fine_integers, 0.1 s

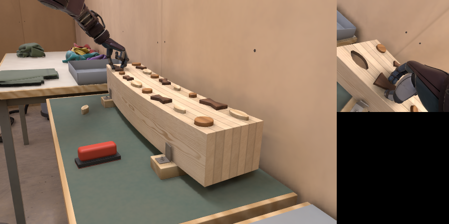R 591 -323 922, 2 -4 -100, 79 -62 4, 22, tips 12 21 104, 20 56 106, 5 56 105, -9 36 47, -18 35 42. Base. Camera -355 -1117 1126, 82 48 -31, 51 -86 1
59092,-32297,92179,27864,13537,81,2231,1240,2131,10407,1970,5628,10563,532,5617,10521,-887,3606,4727,-1837,3498,4245,0,0,0

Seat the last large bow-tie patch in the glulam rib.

58459,-32136,93884,27857,13533,98,5870,1240,431,10407,1970,7328,10563,532,7417,10521,-887,3506,5027,-1737,3298,4745,-2,2,0
